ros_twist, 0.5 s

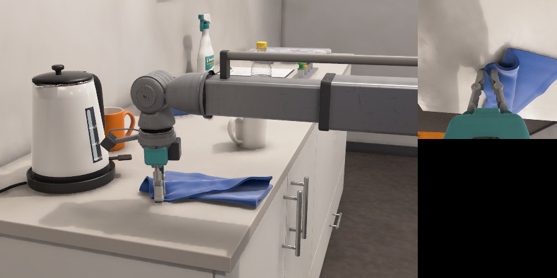R 652 -585 14, -1 -1 -100, -49 -87 1, 9. Camera 962 282 396, -41 -86 -29, -90 43 -1

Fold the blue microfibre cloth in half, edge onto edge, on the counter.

twist: {linear: {x: -0.010, y: -0.015, z: 0.016}, angular: {x: 0.46, y: -0.28, z: 0.00}}
gripper: {position: 0.006}
